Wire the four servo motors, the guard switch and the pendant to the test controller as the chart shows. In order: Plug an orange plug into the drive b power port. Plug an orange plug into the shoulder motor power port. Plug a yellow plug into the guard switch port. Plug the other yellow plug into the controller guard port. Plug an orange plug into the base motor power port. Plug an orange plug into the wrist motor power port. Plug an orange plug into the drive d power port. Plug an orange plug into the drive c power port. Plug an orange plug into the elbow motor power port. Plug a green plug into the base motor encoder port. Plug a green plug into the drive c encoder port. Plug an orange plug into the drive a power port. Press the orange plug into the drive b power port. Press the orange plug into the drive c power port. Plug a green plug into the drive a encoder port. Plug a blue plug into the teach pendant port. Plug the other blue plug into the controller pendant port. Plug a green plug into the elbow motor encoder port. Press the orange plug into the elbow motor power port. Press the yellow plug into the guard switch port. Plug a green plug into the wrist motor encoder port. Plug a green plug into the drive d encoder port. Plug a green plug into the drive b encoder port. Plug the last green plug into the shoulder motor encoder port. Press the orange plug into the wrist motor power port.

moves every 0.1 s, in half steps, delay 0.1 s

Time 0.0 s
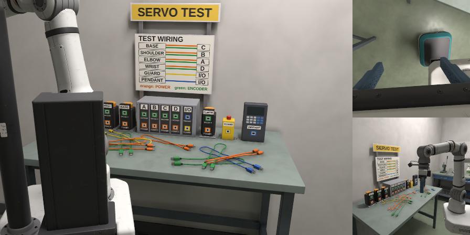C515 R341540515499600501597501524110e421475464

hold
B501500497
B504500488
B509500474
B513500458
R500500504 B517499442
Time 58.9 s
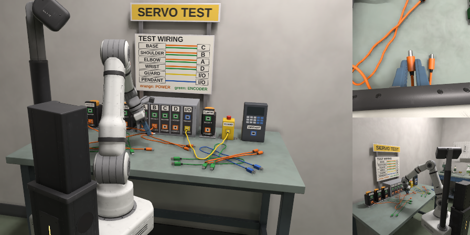C515 R474612606544589505511500401014e448512526

hold
R500498500
hold
R497496501
R493480506500496500500
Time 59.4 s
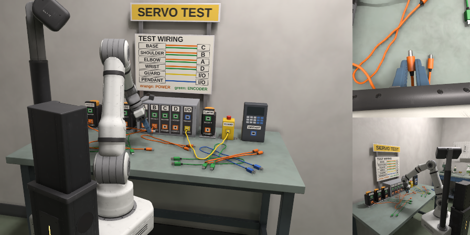C515 R474610606544589504511499401014e448511525

R483460515500492500500
R467442530500478500500
R448436544501464498500
R431442559501450498500
R419456567501440498500
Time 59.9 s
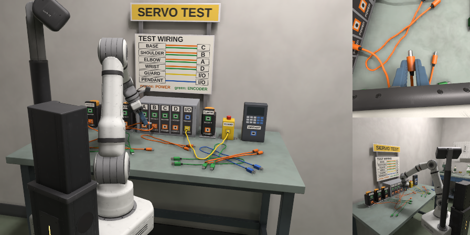C515 R466598614544589513530500404014e445510522

R414480575500432500500
R410500578502426501500
R415524578502424501500
R421544578502426501500
R431562576502430501500
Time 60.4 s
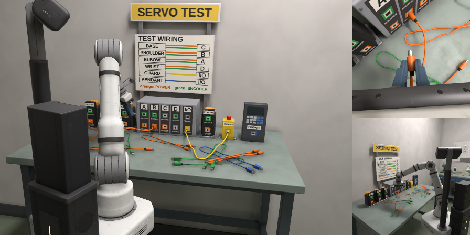C515 R443596635528589536580499440014e441513529

R439574570502436501500
R456576562502448501500
R472570553502462501500
R489558543502478501500
R497544533502490501500
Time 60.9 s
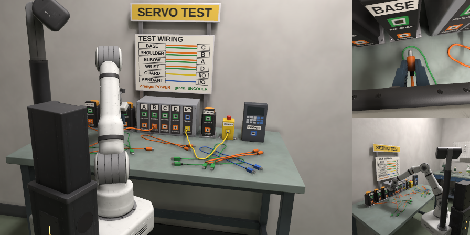C515 R430612650510588545598499480014e439519541

R501524520502496501500
hold
hold
hold
hold
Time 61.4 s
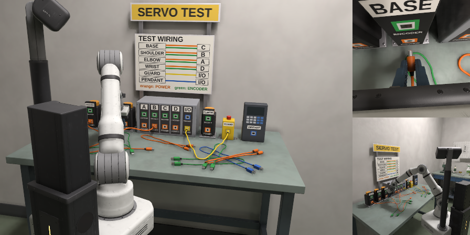C515 R430618655507588547599500485014e438522546

hold
R501500509
R504500517
R505500519
R502498516
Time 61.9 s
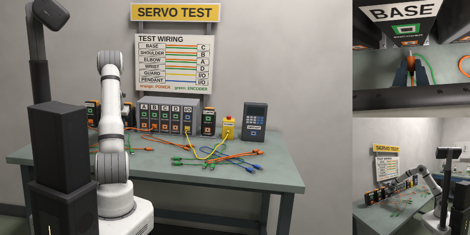C515 R430618657508588547599500485014e438523547

R501498513
R501500513
R505500515
R504500517
R504500521
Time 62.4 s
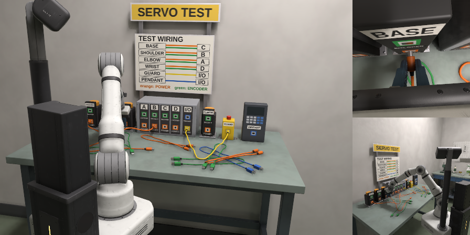C515 R431618660508588547599500485014e438525550

R506500524
R504500521
hold
R501500507
R502500501
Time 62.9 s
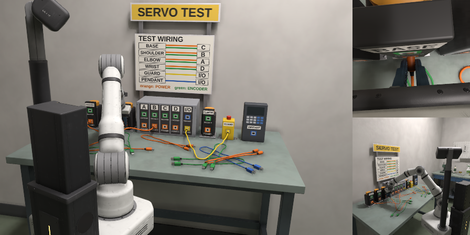C515 R431618663508589546599499485014e439527552

R500500500
hold
hold
R500500500500500500515
R500500500500500500514
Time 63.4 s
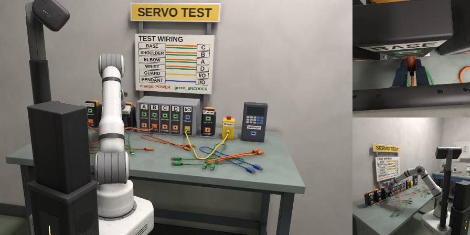C515 R431618663508588547599500485014e439526552

hold
hold
hold
hold
R503488493
R507470481
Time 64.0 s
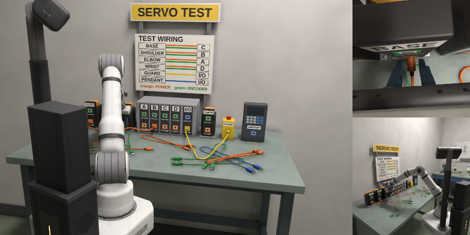C515 R431618663508588547599500485028e439526552

R526454463500510500500
R550446445500526500500
R574448433500548500500
R592456427497566501500
R599466432497578501500
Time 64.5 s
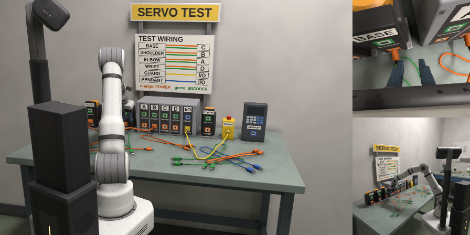C515 R443607650518588544593500462028e443517538

R597474436498584499500
R593480440498586499500
R590484443498586499500
R589486445500584500500
R587486444500584500500
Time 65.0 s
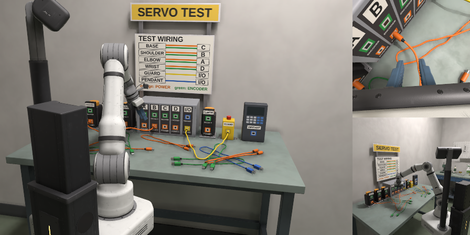C515 R466601634540589523550500413028e446515535

R587488444497584501500
R590490443497584501500
R595492441500584500500
R601494437500584500500
R597502440500574500500
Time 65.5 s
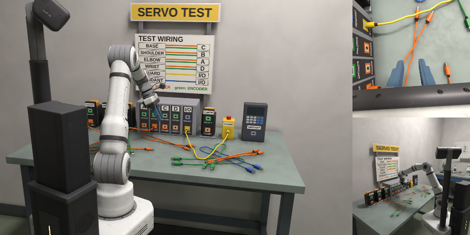C515 R489598618544589490478500402028e453517538

R589514445498558499500
R568520454500540500500
R545528469500522500500
R525526482
R509516493498502499500
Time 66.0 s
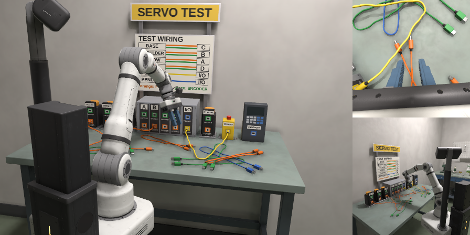C515 R509603604534590471436500423028e463519540

hold
hold
hold
R513524488
R524548477500502500500
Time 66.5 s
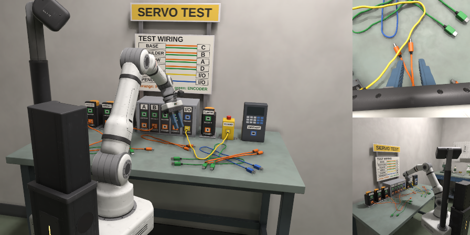C515 R510604604534589471436499424028e463519540

R530560473
R526556478
R521554480
R519548484502502501500
R516542487
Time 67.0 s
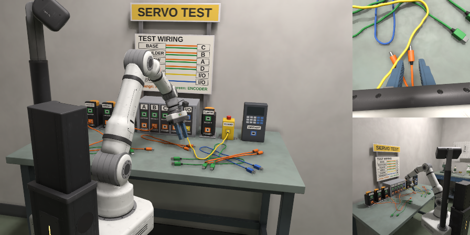C515 R516617598534589470435499424028e467521542

R513538490
R507534494
R503528497
R501518498
R501512498
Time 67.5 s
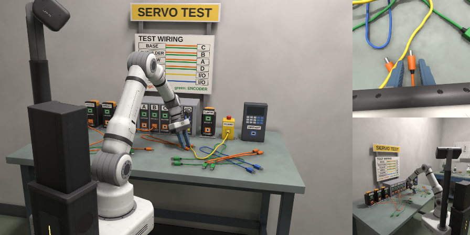C515 R519628596533590471434500425028e470524545

R500506500
hold
hold
hold
R501502498500500500472
hold
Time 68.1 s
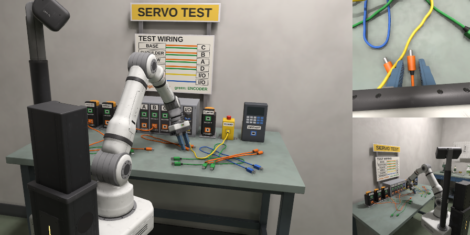C515 R519629596533590471434500425028e470524545

hold
R500500500
hold
hold
R495492496
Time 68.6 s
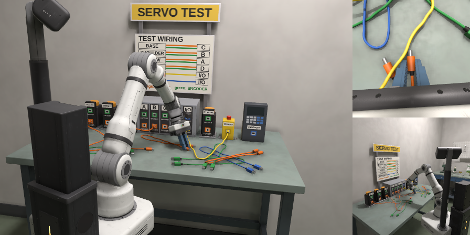C515 R519629596533590471434500425015e470524545

R488480487
R478472474
R470472462
R466478461
R471482465
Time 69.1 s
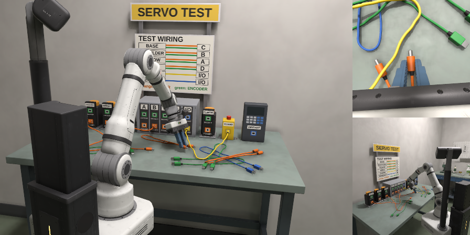C515 R514624590534590471434500425015e467520539

R479488477
hold
hold
hold
R501500498
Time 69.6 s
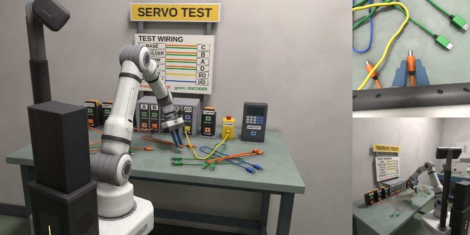C515 R511622586533590471434500425015e464517534

R501484498
R501454496500496500500
R505422493500490500500
R506402490500484500500
R506392490498480499500
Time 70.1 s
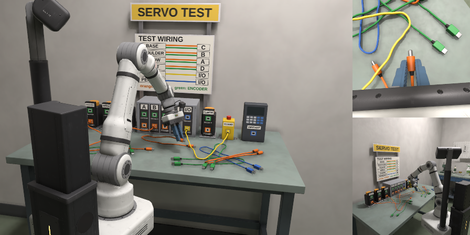C515 R512611585535590472438500422015e463514529

R502386490498476499500
R497382490500474500500
R492380488500472500500
R486380492500468500500
R480382496500466500500
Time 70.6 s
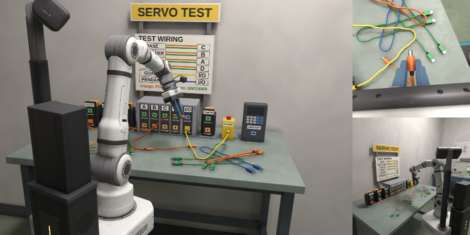C515 R511578583541590483460500408015e455507509

R470386501500466500500
R458392507498464499500
R439406517498462499500
R422426527499460502500
R408450536499460502500
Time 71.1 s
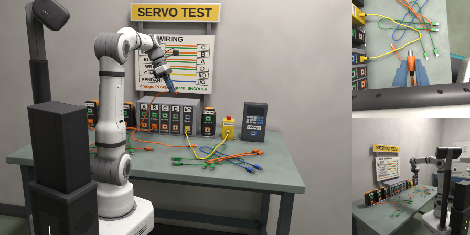C515 R498552587544590497493500400015e450506499

R398474545500458500500
R394498550500458500500
R395516553501458503500
R399532554501458503500
R401544557499456502500
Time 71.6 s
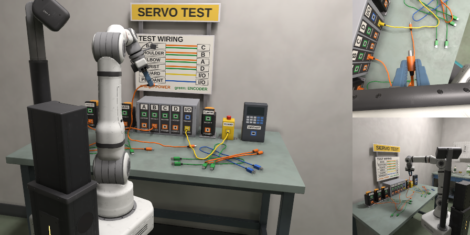C515 R472552600543589513530500405015e448506500

R406550557499456502500
R410556557501456503500
R412560557501458503500
R412564557499458502500
R415568561499458502500
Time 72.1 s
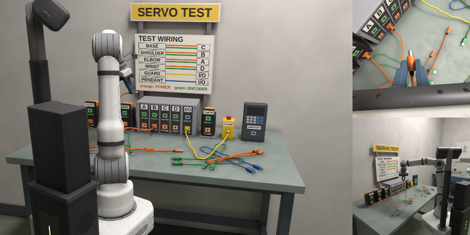C515 R451564613536590526560499420015e446507505

R420570560501458503500
R423572562501460503500
R424574560501462503500
R426576561500464500500
R429578560500464500500
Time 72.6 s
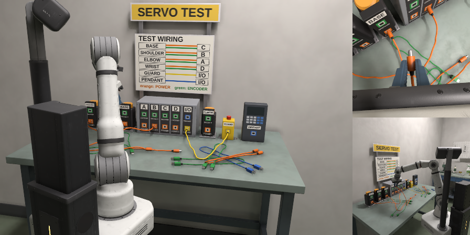C515 R430581629524590536584499446015e440510518

R432582563501466503500
R433584564501468503500
R440582564499472502500
R442582565500474500500
R451580562502478501500
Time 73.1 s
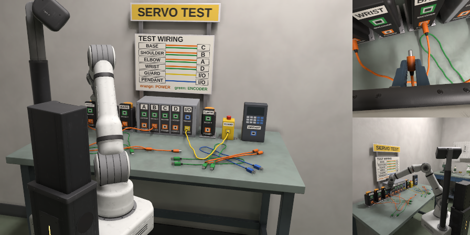C515 R412601646513590541596499472015e433517535

R462576558502482501500
R476564549501486503500
R488548540
R498530527
R499514513500500500500
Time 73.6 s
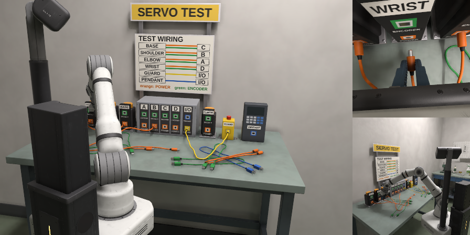C515 R404617658507590543599500484014e427528550

hold
hold
hold
hold
hold
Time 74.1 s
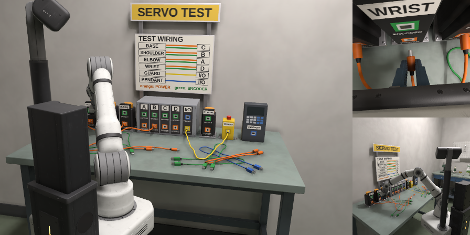C515 R404618659507590543599500484014e427529552

hold
hold
hold
hold
R503498510
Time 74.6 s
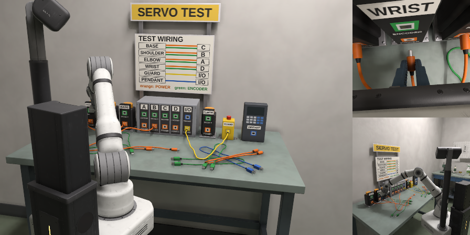C515 R404618659507590543599500484014e427529552

R503498519
R503500519
R502500516
R502498512
R504498512
